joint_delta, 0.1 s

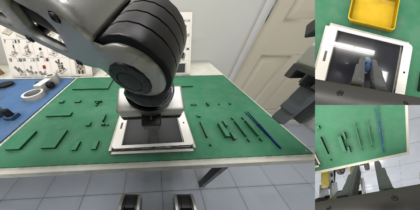R joints 127 70 -85 130 -53 111 -115, 261 -258 111, 0 0 -100, 4 -100 0, 30. L joints 138 14 -104 128 103 -71 112, 315 13 44, 43 1 -90, 5 -100 1, 11. Torso joints 163. Base. Head 0 41. Camera 124 0 259, 75 0 -66, 0 -100 0

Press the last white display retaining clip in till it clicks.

R500500500500500500500500 L500501500500500500498489 B500500500
